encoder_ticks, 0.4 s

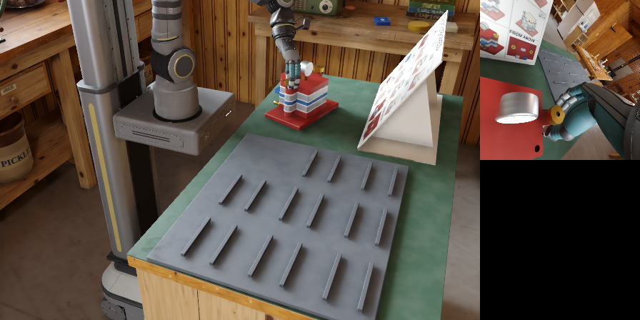R joints -64 -8 -35 122 -45 70 105, 394 51 124, 0 0 -100, 53 -85 0, 44, tips 13 10 104, 18 67 105, 3 67 105. Torso joints 489. Base. Camera 728 -1112 657, -32 77 -55, 92 38 -1
1319,1956,1646,3435,1535,2841,3242,44,13,10,104,18,67,105,3,67,105,489,0,0,2048

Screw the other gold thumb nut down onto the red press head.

1284,1722,1582,3582,1386,2638,2886,44,13,11,104,18,67,105,3,67,105,489,0,0,2048
